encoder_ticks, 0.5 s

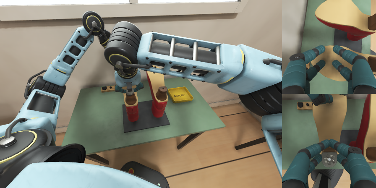R joints 109 -7 -81 91 -96 86 -21, 386 176 1018, 38 22 -90, 50 -87 0, 0, tips 19 -4 130, 19 6 131, -19 24 131, -19 -22 131. L joints 65 54 -34 102 -90 99 -104, 513 233 1025, 29 -41 -87, -82 -57 0, 14, tips 19 15 131, 19 -15 131, -19 -16 131, -19 15 131. Torso joints 599. Base. Head 20 48. Camera 128 29 1297, 63 23 -75, 34 -94 0
3284,1973,1123,3082,957,3030,1814,0,19,-4,130,19,6,131,-19,24,131,-19,-22,131,2791,2665,1666,3213,1022,3169,868,14,19,15,131,19,-15,131,-19,-16,131,-19,15,131,599,0,0,2048,2273,2594

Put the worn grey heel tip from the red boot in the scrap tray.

3300,1970,1142,3062,976,3048,1799,0,19,19,115,19,-29,105,-19,-12,112,-19,14,111,2788,2665,1666,3212,1023,3166,867,14,19,15,131,19,-16,131,-19,-16,131,-19,16,131,599,0,0,2048,2273,2594
